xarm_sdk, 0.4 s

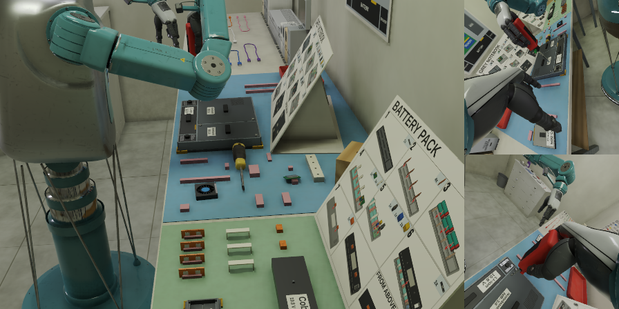R 426 36 217, -6 11 -99, 7 99 10, 35, tips 16 14 124, 21 64 126, 5 65 126. L 396 274 170, 1 0 -100, -37 93 0, 62, tips 15 5 125, 15 -99 126, 6 -43 74. Base. Camera 31 -1435 624, 28 85 -45, 94 -34 -5
right.set_servo_cartesian([426.0, 36.2, 217.4, 174.1, -3.7, 176.5])
right.set_gripper_position(313)
right.move_thumb(16.3, 14.1, 124.0)
right.move_index(21.3, 64.3, 125.7)
right.move_middle(4.8, 64.5, 125.5)
left.set_servo_cartesian([396.5, 273.5, 170.3, -179.7, 0.4, -158.5])
left.set_gripper_position(547)
left.move_thumb(15.2, 5.5, 124.8)
left.move_index(15.3, -99.2, 125.6)
left.move_middle(6.4, -43.4, 74.0)
base.move(0.0, 0.0, 0.0)

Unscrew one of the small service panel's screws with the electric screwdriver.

right.set_servo_cartesian([394.6, -67.2, 216.1, 174.2, -4.0, 176.4])
right.set_gripper_position(183)
right.move_thumb(20.1, 56.1, 110.1)
right.move_index(20.2, 34.7, 112.3)
right.move_middle(4.9, 47.6, 118.1)
left.set_servo_cartesian([396.2, 273.1, 170.1, -179.8, 0.4, -158.5])
left.move_thumb(15.4, 5.5, 124.8)
left.move_index(15.3, -99.3, 125.6)
left.move_middle(6.4, -43.4, 74.1)
